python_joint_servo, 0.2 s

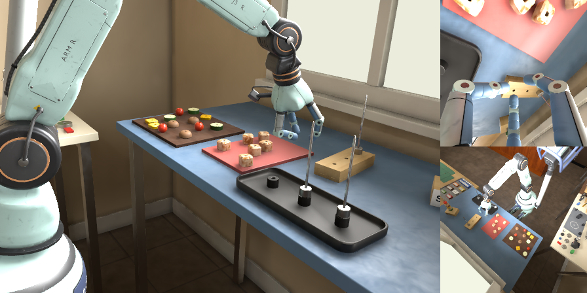R joints -8 12 97 5 39 -15, 547 94 95, 35 12 -93, 87 32 37, 32, tips 0 -16 133, 25 14 146, -24 14 147. Torso joints 144. Base. Camera 108 -740 405, 26 90 -35, 96 -27 3
arm.servo_j([-0.138, 0.205, 1.694, 0.079, 0.674, -0.269])
arm.gripper.move(0.032)
arm.move_thumb(0.000, -0.016, 0.133)
arm.move_index(0.025, 0.014, 0.146)
arm.move_middle(-0.024, 0.014, 0.147)
torso.move(0.144)
base.move(0.000, 0.000, 0.000)

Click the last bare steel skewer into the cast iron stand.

arm.servo_j([-0.129, 0.334, 1.468, 0.084, 0.763, -0.276])
arm.move_middle(-0.025, 0.015, 0.147)
